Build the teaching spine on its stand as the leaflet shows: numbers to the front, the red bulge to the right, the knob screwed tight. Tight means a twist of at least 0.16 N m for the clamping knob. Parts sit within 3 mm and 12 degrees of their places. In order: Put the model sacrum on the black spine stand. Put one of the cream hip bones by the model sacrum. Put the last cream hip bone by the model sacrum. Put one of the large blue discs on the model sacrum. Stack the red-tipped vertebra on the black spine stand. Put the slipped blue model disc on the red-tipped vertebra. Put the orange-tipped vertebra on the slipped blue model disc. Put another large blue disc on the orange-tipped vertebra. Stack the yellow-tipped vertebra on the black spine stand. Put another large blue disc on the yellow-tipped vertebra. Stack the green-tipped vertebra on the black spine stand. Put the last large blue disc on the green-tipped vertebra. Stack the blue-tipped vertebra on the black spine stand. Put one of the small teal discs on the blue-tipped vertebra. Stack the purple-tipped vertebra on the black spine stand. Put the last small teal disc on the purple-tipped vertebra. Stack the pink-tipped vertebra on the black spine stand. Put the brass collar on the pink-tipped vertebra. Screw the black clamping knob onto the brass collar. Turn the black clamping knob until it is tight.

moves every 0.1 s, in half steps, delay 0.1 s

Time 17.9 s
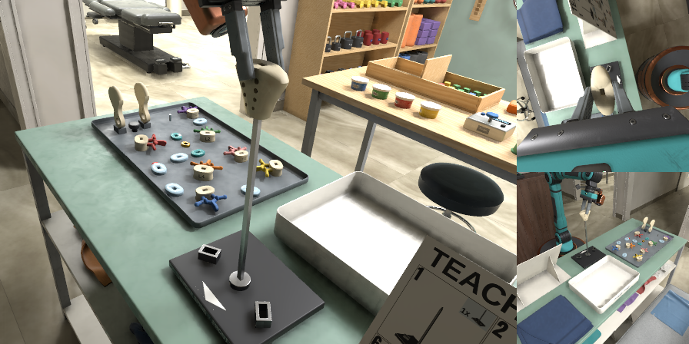C531 R504536361526592470423501437035

R498598500
R496612500
R496622500
R496624502
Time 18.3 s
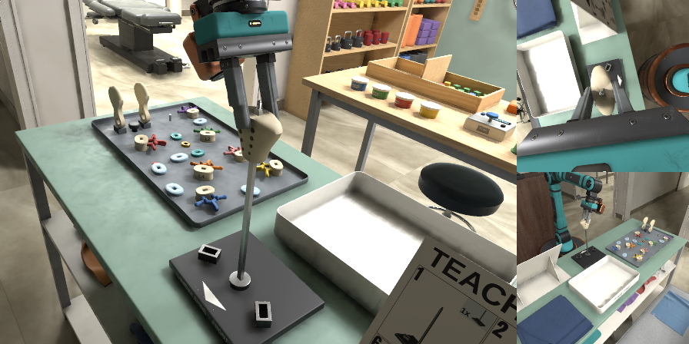C531 R504553361526592470422501437035

R496624502
R494624502
R494626502
R494626502
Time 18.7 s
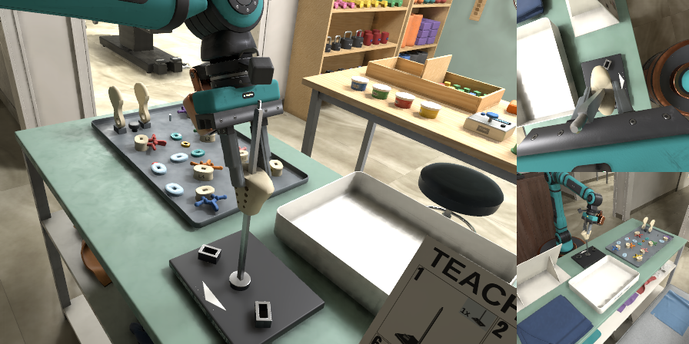C531 R504575361526592470422501437035

R496626502
R496622502
R496610502
R496594502
